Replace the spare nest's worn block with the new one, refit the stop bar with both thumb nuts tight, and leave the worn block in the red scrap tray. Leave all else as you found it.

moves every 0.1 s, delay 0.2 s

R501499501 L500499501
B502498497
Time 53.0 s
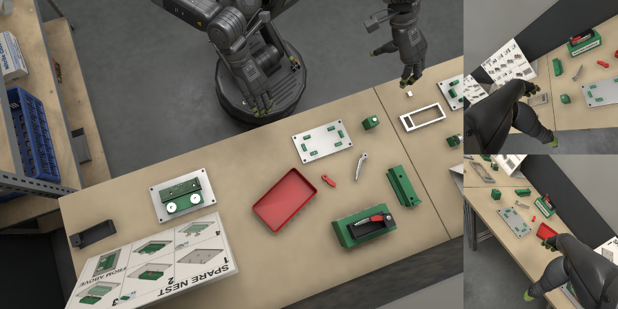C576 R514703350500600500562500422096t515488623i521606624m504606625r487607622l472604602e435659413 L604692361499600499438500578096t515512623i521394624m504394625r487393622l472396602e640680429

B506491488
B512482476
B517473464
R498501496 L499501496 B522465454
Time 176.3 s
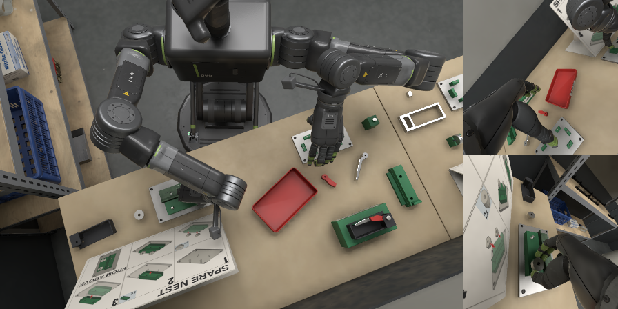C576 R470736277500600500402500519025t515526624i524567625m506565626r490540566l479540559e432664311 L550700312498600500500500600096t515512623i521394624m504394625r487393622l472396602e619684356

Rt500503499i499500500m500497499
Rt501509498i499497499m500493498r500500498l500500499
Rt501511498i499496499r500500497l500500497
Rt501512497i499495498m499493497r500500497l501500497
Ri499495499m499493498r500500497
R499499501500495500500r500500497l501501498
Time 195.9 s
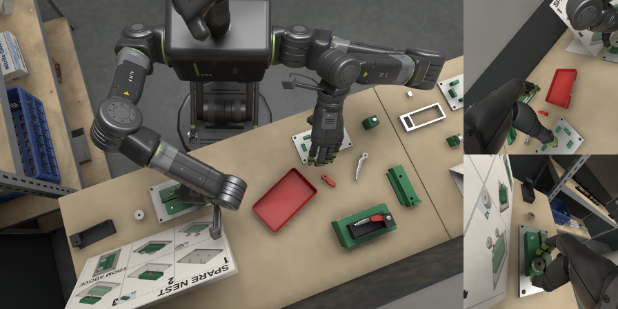C576 R470736277500600500402500518041t515519624i524574625m506574625r490540566l478540559e433664312 L550700312498600500500500600096t515512623i521394624m504394625r487393622l472396602e620684357

Rt500504500i500495500m500494500
Rt500504500i500495500m500494500
Rt500504500i500495500m500494500
Rt500499500i500494500m500494500
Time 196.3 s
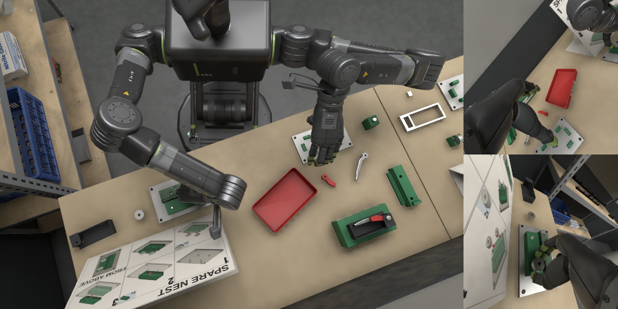C576 R470736277500600500402500518027t515525624i524566626m506567626r490540566l478540559e433664312 L550700312498600500500500600096t515512623i521394624m504394625r487393622l472396602e620684357

Rt500505499i499497499m500497499
Rt501512497i499495498m499495497r500500497l501500498
Rt502519495i499493497m499493496
R500499501r500500497l501501497
Ri499491498m500491497r500500497
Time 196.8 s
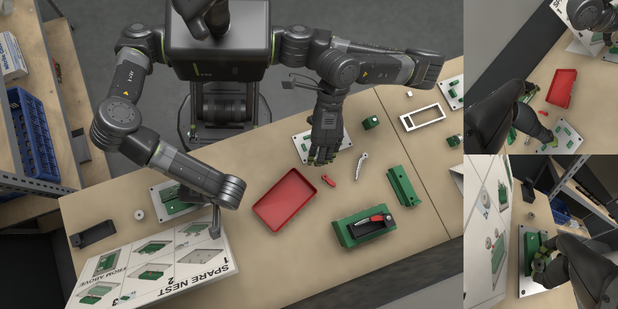C576 R470736277500600500402500518023t515526624i524564625m506564626r490540565l478540559e433664312 L550700312498600500500500600096t515512623i521394624m504394625r487393622l472396602e620684357

Rl500500498
Rr500500497l500500498
hold
R499499501500497500500i498491497r500501497l500501498
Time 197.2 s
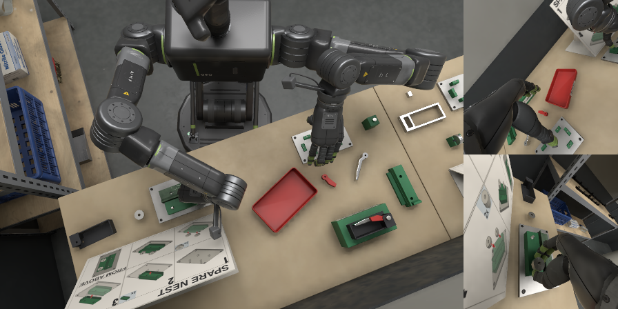C576 R470736277500600500402500518022t515527624i524564626m506564626r490540561l479540555e433664312 L550700312498600500500500600096t515512623i521394624m504394625r487393622l472396602e620684357

R499499501500490500500
R499498501500480499500r500501498l500501498
R500498501500469499500
R500498500500462500500e486488507
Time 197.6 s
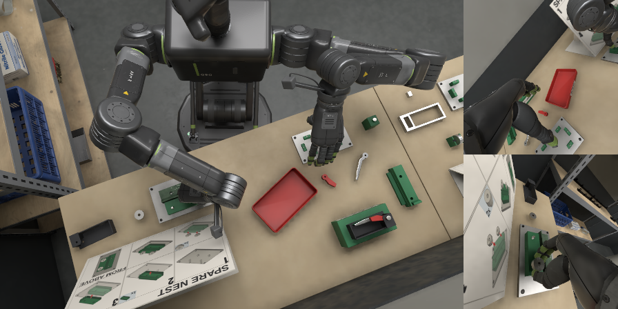C576 R470736277500600500401500512021t515527624i524564626m506563626r490541558l478541553e432663312 L550700312498600500500500600096t515512623i521394624m504394625r487393622l472396602e620684357

R500498500500459500500r500501499l500500499
R500498500500460500500
R500498500499460499500e474492508
R500499501499459499500r499501499
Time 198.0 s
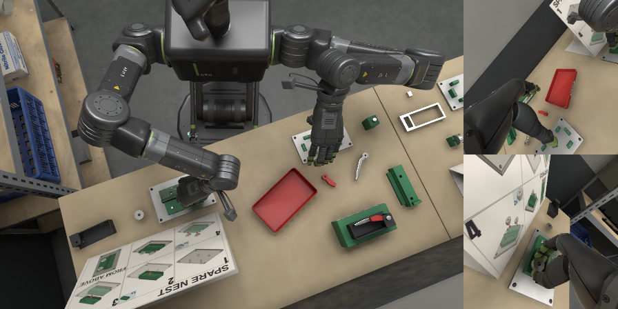C576 R471736278500600501407500464021t516527624i524564626m506563626r490542557l478542552e426660314 L550700312498600500501500600096t515512623i521394624m504394625r487393622l472396602e620684357

R499498501500459499500
R500498501500460500500e465500510
R500498501500460500500
R500498501500460500500
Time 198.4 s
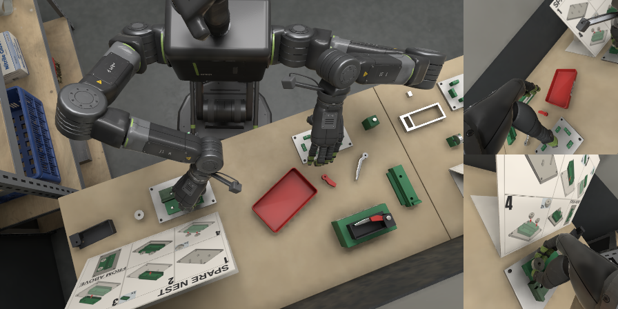C576 R470736278500600501441501419021t515527624i524564626m506563626r490543556l478542551e414658317 L550700312498600500500500600096t515512623i521394624m504394625r487393622l472396602e620684357

R500498501500460499500e461509512
R500499502500460499500
R500499502500460499500
R500499502500459499500e469514512
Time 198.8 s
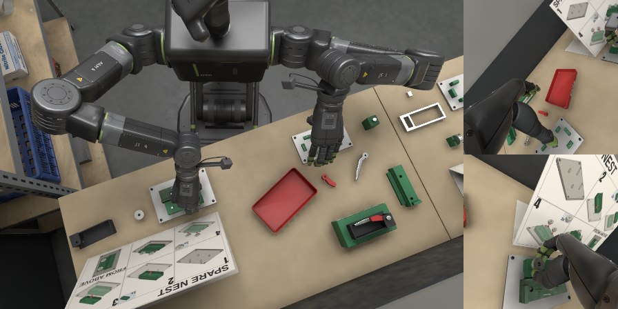C576 R470736279500600501501501400021t515527624i524564625m506563626r490543556l478542551e396661323 L550700312498600500500500600096t515512623i521394624m504394625r487393622l472396602e620684357

R499499502500459499500
R499499502500460500500
R500499502500461500500
R500499502500462499500e485532497
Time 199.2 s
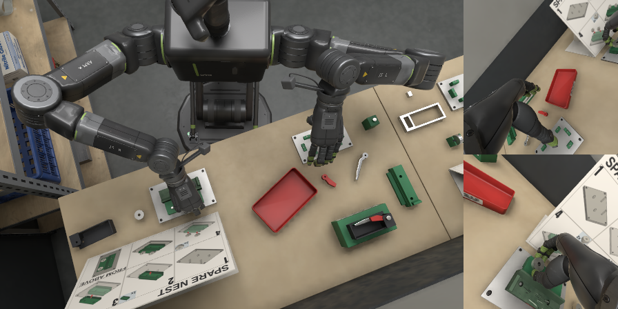C576 R470736279500600501549501413021t515527624i524564626m506563626r490543556l478542551e387665326 L550700312498600500500500600096t515512623i521394624m504394625r487393622l472396602e620684357

R499499502500461499500t500516495
R499499502500460500500
R499499502500459500500
R499499502500459500500
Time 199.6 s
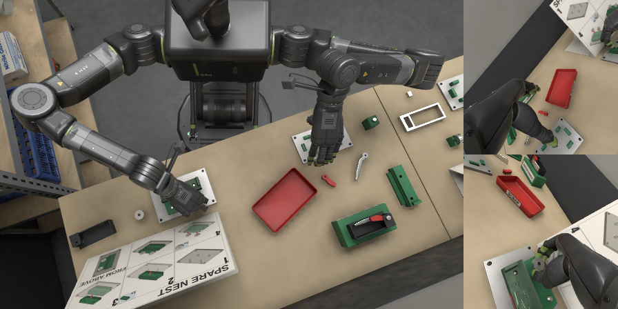C576 R469736279500600500587500450021t515527624i524564626m506563626r490543556l478542551e380676326 L550700312498600500500500600096t515512623i521394624m504394625r487393622l472396602e620684357

R499499501500458500500
R499499501500459500500
R499499502500459500500e527511480
R499499502500459500500
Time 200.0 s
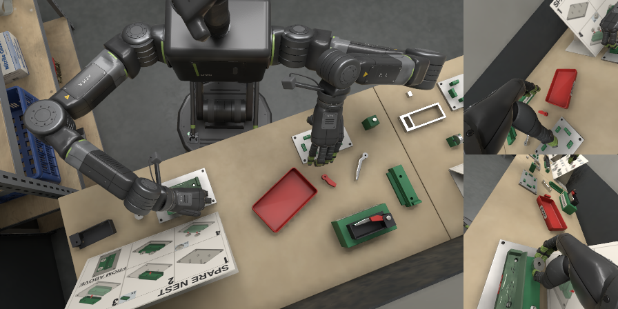C576 R469736278500600500600500505021t515528624i524564625m506563626r490543556l478542551e384688320 L550700312498600500500500600096t515512623i521394624m504394625r487393622l472396602e620684357

R499499502500459500500
R499499501500459500500e536503482
R498499501500459501500
R498499501499462501500e536494487
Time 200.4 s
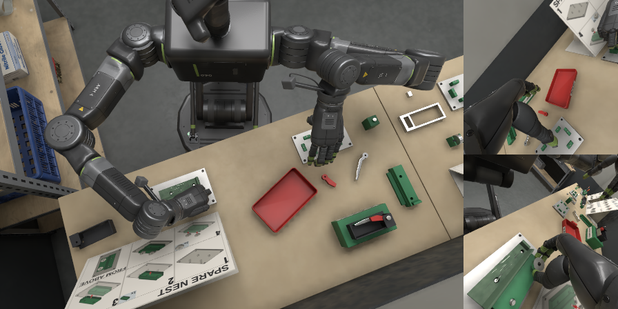C576 R469736278500600500581500559021t514527624i524564625m506563626r490543556l478542551e396692312 L550700312498600500500500600096t515512623i521394624m504394625r487393622l472396602e620684357

R499499501500469500500
R498498501500479500500
R498499501500489500500
hold
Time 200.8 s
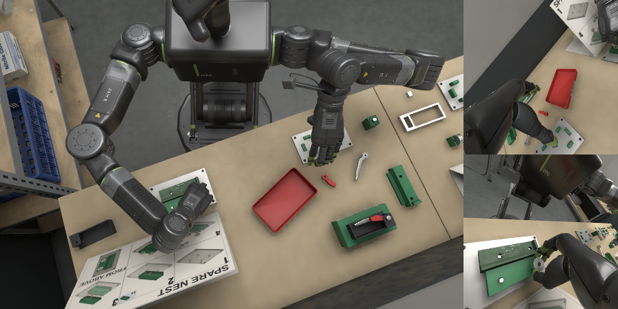C576 R469736277500600500541500591021t514527624i524564625m506563626r490543556l478542551e409691307 L550700312498600500500500600096t515512623i521394624m504394625r487393622l472396602e620684357

hold
Rt502515497m500493497
Rt501507499i499496499m500497499
Rt500499500i500501500m500501500
Ri500501500
R499499501t500499500i500502500m500501500
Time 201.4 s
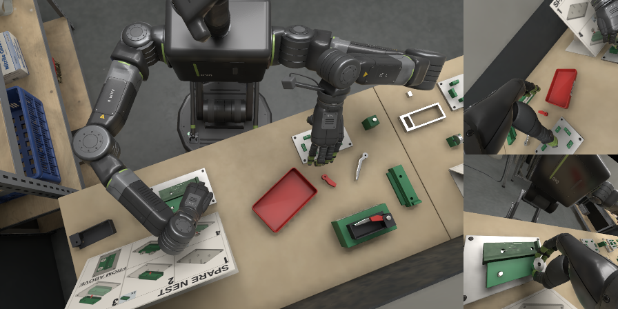C576 R469736277500600500532500595024t514526624i524565626m506564626r490543556l478542551e411691306 L550700312498600500500500600096t515512623i521394624m504394625r487393622l472396602e620684357

Rt500498500i500502500m500502500
Rt500496500i500504500m500504500
Rt501492500i500509500m500512499r500500503l501499504
Rt501494500i500510500m500509499r500499504l500499503
Rt501497500i500510500r500498507l501498506
Ri501510500r500499504l500499503
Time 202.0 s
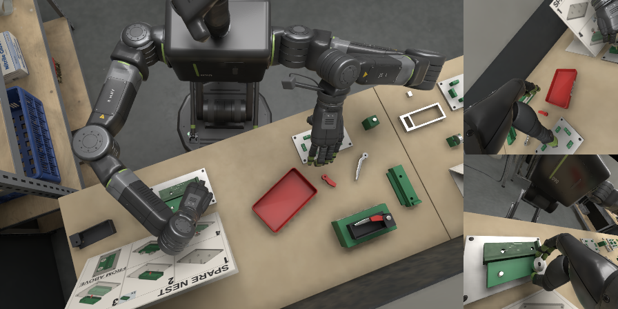C576 R469736277500600500532500595036t514520624i523569625m506573625r490542558l478541553e411691306 L550700312498600500500500600096t515512623i521394624m504394625r487393622l472396602e620684357

Rr500501503l500500503
Ri501510501r500500502l500500502
R499499502500505500500
R499497501500513500500
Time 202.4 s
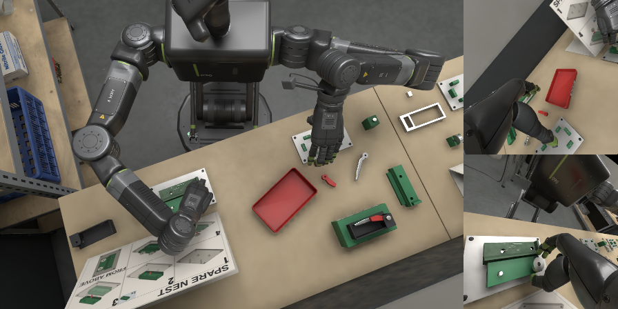C576 R469736277500600500532500595043t515518624i524577625m506576625r490542563l478540557e411691306 L550700312498600500500500600096t515512623i521394624m504394625r487393622l472396602e620684357

R499496500499527500500i500496500r500500501l501500501e477496507
R499497500499540500500i500495500
R498499501500548500500i500495500r500499501e458495518
R499498502500551499500
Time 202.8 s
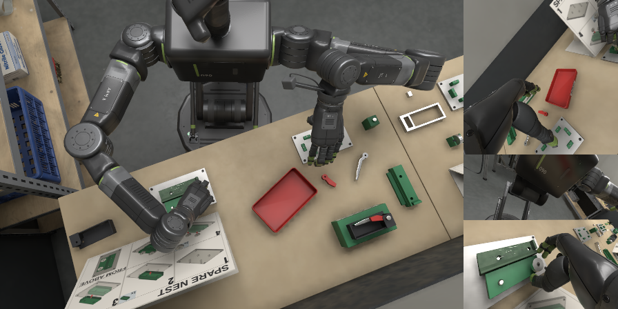C576 R469735277499600500556501583044t515518624i524579625m506576625r490541565l479539559e407691308 L550700312498600500500500600096t515512623i521394624m504394625r487393622l472396602e620684357

R500498502500552499500e459489524
R500499501500552499500
R499499500500551500500
R499498501499550500500e478474523
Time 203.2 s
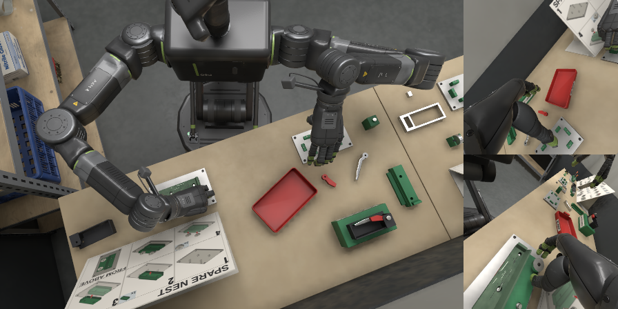C576 R469735278499600501598501519042t515518624i524575625m506576625r490540566l479539559e387687318 L550700313498600500500500600096t515512623i521394624m504394625r487393622l472396602e620684357

R500498502499546499500e488465521
R500498502499541499500e499459517
R500498501500538499500
R500499501500536500500
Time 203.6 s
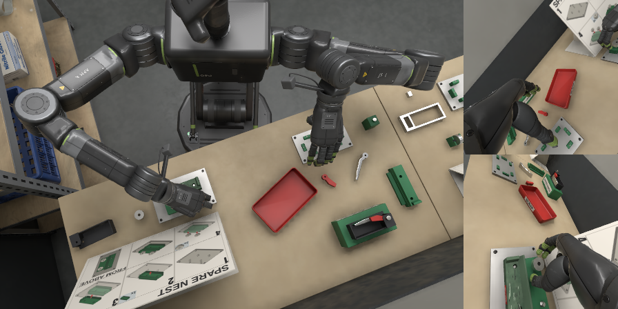C576 R469735279499600500592501462042t515518624i524575625m506576625r490540566l479539559e381678325 L550699312498600500500500600096t515512623i521394624m504394625r487393622l472396602e620684357

R500499501500535500500e513477503
R500499501500536500500e509496495
R500499501500542500500e512503489
R499498500500547500500
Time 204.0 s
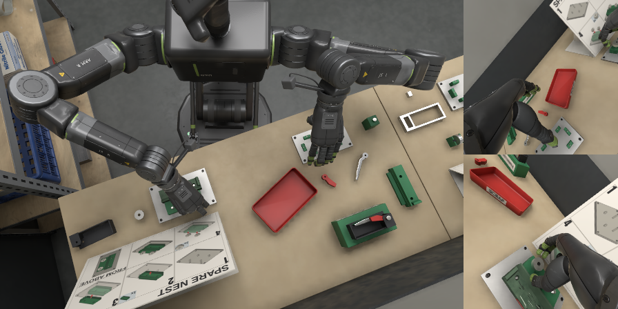C576 R469735279499600501563501422042t515518624i524575625m506576625r490540566l479539559e385664328 L550700312498600500500500600096t515512623i521394624m504394625r487393622l472396602e619684357

R500498500499551500500
R501497500499551500500e545482484
R500498501500551500500
R499499501500552501500e550488485
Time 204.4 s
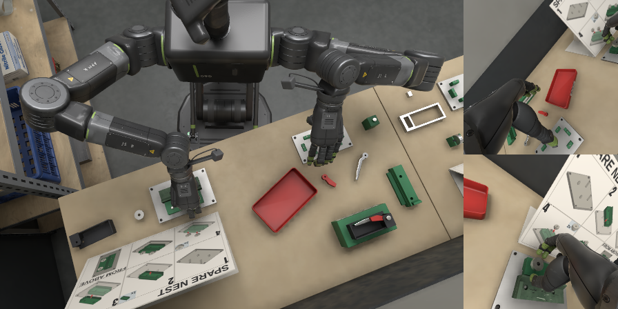C576 R470735279501600501502501400042t515518624i524575625m506576625r490540566l479539559e393663323 L550700312498600500500500600096t515512623i521394624m504394625r487393622l472396602e619685356

R499500501501552501500
R499499501501551501500e546498488
R499500502501552500500
R499500502500551501500e538505491
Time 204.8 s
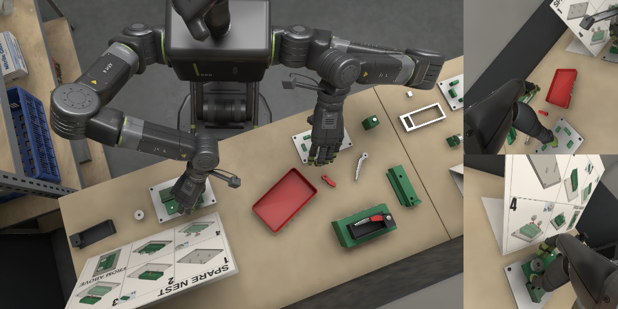C576 R471735278501600500429501429042t515518624i524575625m506576625r490540566l479539559e416659316 L550700312498600500500500600096t515512623i521394624m504394625r487393622l472396602e620684357

R500500502500551501500e536506493
R500499501500550500500
R500501501500539500500
R499503501501527500500
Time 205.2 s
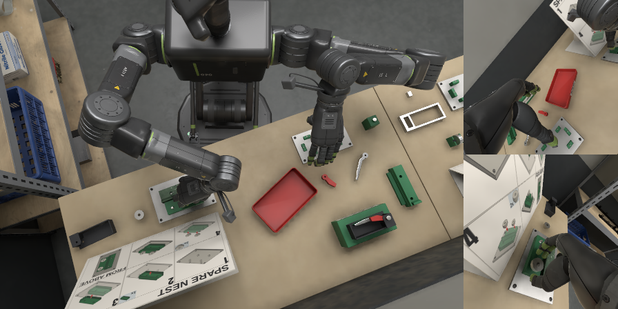C576 R471735278500600500400500493042t515518624i524575625m506576625r490540566l479539559e430661313 L550700312498600500500500600096t515512623i521394624m504394625r487393622l472396602e620684357

R499502501500514500500
hold
R499499501m500500501
Re503498501
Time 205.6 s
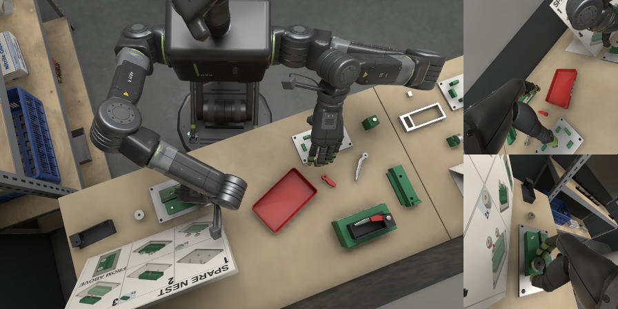C576 R471736277500600500402500519042t515518624i524575625m506575625r490540566l479539559e432664311 L550700312498600500500500600096t515512623i521394624m504394625r487393622l472396602e619684357

hold
hold
hold
Rt500505500i500495500m500495500
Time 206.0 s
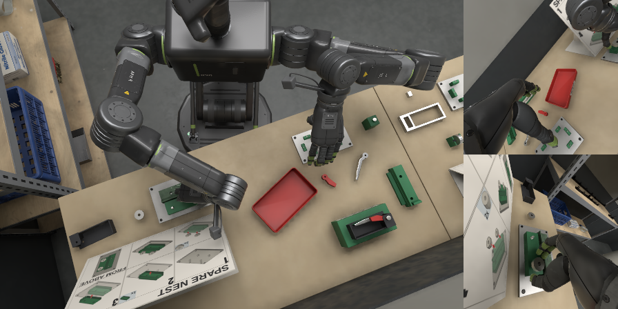C576 R471736277500600500402500518042t515518624i524575625m506575625r490540566l479539559e433664312 L550700312498600500500500600096t515512623i521394624m504394625r487393622l472396602e619684357

hold
Ri500495500m500495500
Rt500504500i500495500m500495500
Rt500504500i500495500m500495500
Rt500504500i500495500m500495500
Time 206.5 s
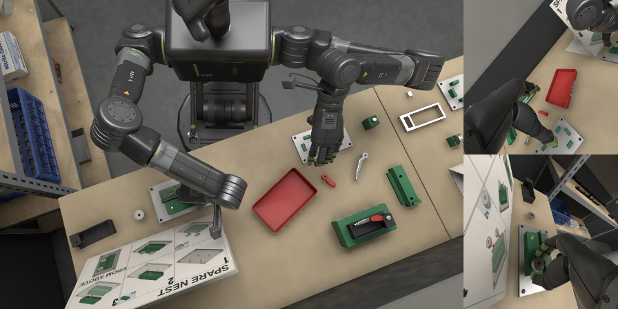C576 R471736277500600500402500518033t515522624i524570625m506570625r490540566l479539559e433664312 L550700312498600500500500600096t515512623i521394624m504394625r487393622l472396602e619684357

Rt500504500i500495500m500494500
Rt500504500i499500500m500500499
Rt500503499i499498499m500498498
Rt501510497i499495498m500495497r500500498l500500498
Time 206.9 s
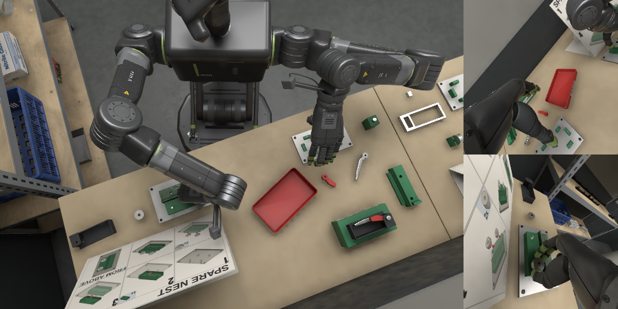C576 R470736277500600500402500518024t515527625i524566626m506565626r490540566l479539559e433664312 L550700312498600500500500600096t515512623i521394624m504394625r487393622l472396602e619684357

Rt501515495i499491497m500491497r500500497
Rt501516496i499490498m500491497l500500497
Rt501515496r500500497
Rr500500497l501501498
R499499501500493500500l501501498
R499499501500485500500r500501497l500501498
R499499501500474499500
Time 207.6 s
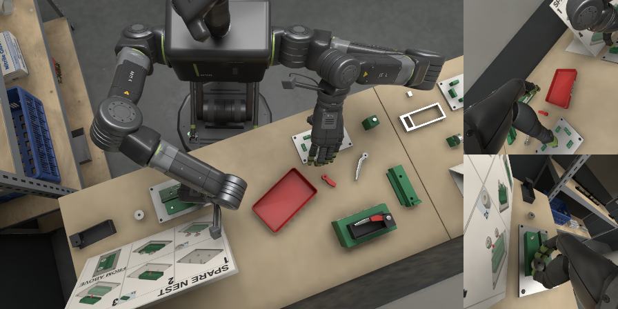C576 R470736277500600500402500518021t515528624i524565626m507564625r490540561l479540556e433664312 L550700312498600500500500600096t515512623i521394624m504394625r487393622l472396602e619684357

R499499501500465499500r500501497l500500498
R499499501500461500500e483488507
R500499501500460500500r500501498l500501498
R500499501500459500500
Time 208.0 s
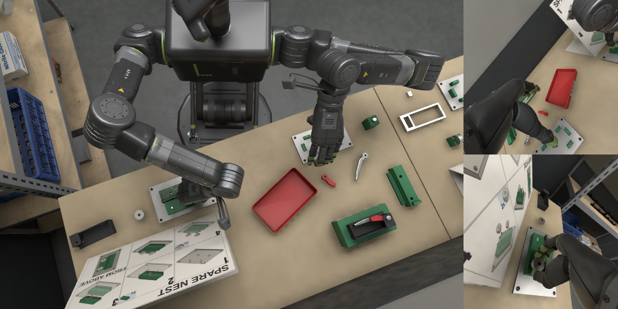C576 R470736278501600500402501478021t515528624i524565626m507564625r490541558l479541553e427660314 L550700312498600500500500600096t515512623i521394624m504394625r487393622l472396602e619684357

R499499501500459500500
R499499501500459500500r500501499e469495510
R499499501500460499500
R500499501500460499500
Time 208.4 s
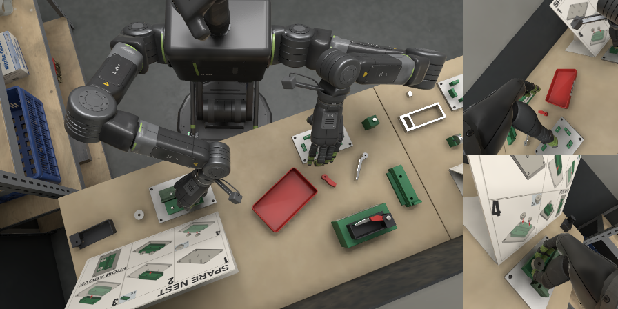C576 R471736278500600500425500434021t515528624i524565626m507564625r490542557l478542551e419658316 L550700312498600500500500600096t515512623i521394624m504394625r487393622l472396602e620684357

R500499501500459499500e462505511
R500499501500459500500
R500499502500459500500
R499499502500460499500e463513512
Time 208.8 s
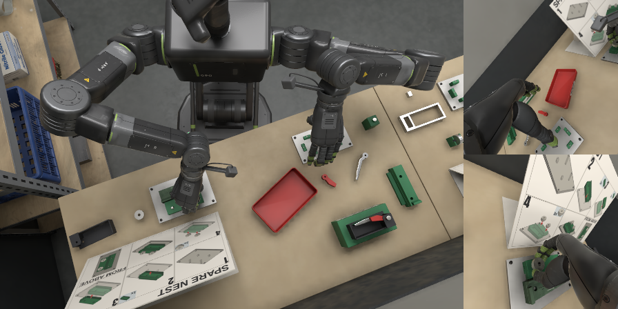C576 R470736278500600501473501404021t515528624i524565626m506564625r490543556l478542551e405658320 L550700312498600500501500600096t515512623i521394624m504394625r487393622l472396602e619684356

R499499502500460499500
R499499501500460500500
R499500501500459500500
R500500501500460499500
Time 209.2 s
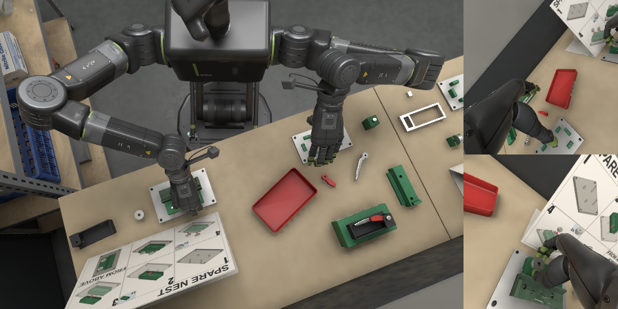C576 R470736279500600501535501406021t515528624i524565626m506564625r490543556l478542551e388665326 L550700312498600500500500600096t515512623i521394624m504394625r487393622l472396602e620684357

R500499501500462499500
R499499501500462500500e488534495
R499499501500460500500
R499500501500459500500
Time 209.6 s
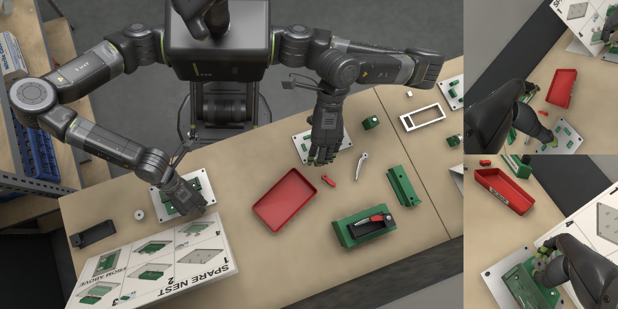C576 R469736279500600501575500433021t515528624i524565626m506564625r490543556l478542551e382671327 L550700312498600500500500600096t515512623i521394624m504394625r487393622l472396602e620684357

R499499502500458500500t503515496i499491497m499493498
R499500502500458500500e514523483
R499500501500459500500
R499499501500459500500
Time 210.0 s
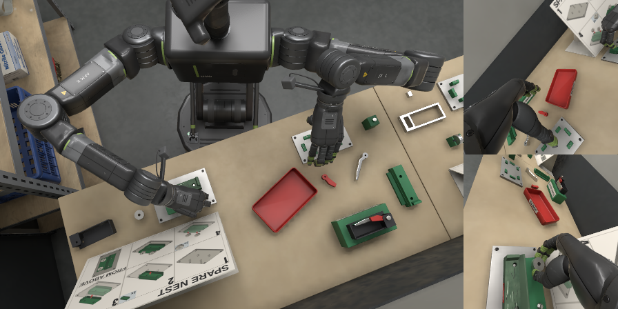C576 R469736278499600501599501483021t515528624i524565626m506564625r490543556l478542551e382685322 L550699312498600500500500600096t515512623i521394624m504394625r487393622l472396602e619685356

R499499501500458500500e529510481
R499499501500458500500
R499499502500459500500t501514496i498491497m500495498
R499500502500460500500t500510497i498493498m501497499e535502484
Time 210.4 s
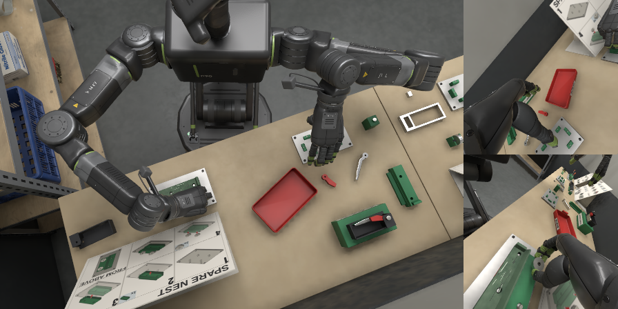C576 R469736278500600501592500540021t516528624i524565625m505563625r490543556l478542551e391691315 L550700312498600500500500600096t515512623i521394624m504394625r487393622l472396602e619684356

R498500501500460500500t500511497e536495486
R498499501500465500500t500513497i499492498m500496499
R498499501500473500500t501515496i499491497m500494498
R499499501499484500500t501516496
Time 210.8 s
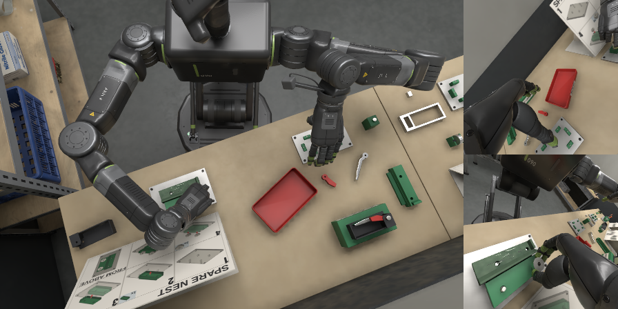C576 R469736277500600501550499587022t515528624i524565625m506564625r490543556l478542551e408691307 L550700312498600500500500600096t515512623i521394624m504394625r487393622l472396602e619684356

hold
hold
hold
Rt501514496
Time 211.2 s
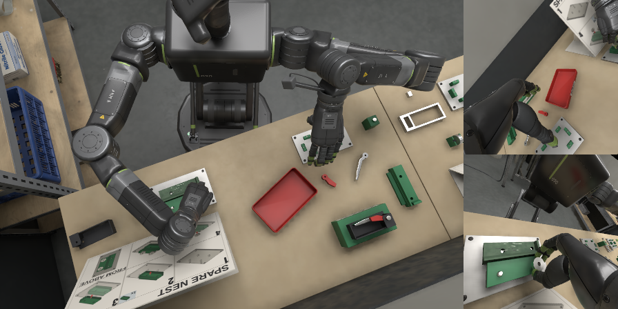C576 R469736277500600500532500595021t515528624i524565625m506564625r490543556l478542551e411692306 L550700312498600500500500600096t515512623i521394624m504394625r487393622l472396602e619684356

Rt501506498i499496499m500497499
Rt500499500i500501500m500501500
Rt500499500
R498499501t500499500i500502500m500502500
Rt500498500i500502500m500502500
Rt500496500i500504500m500504500
Rt500492500i500507500m500511500r500500503l501498502
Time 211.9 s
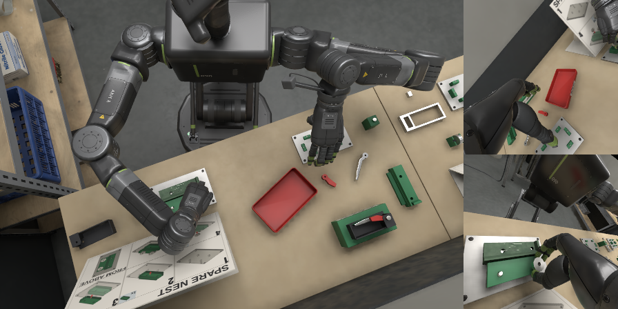C576 R469736277500600500532500595026t515526624i524567625m506566625r490543556l478542551e411691306 L550700312498600500500500600096t515512623i521394624m504394625r487393622l472396602e619684356

Rt500494500i500508500m500509500r500499504l501498503
Ri500508500m500505499r500498507l500498506
Ri500508501m500501500r500500504
Ri500507501m500499500r500500503l500500503
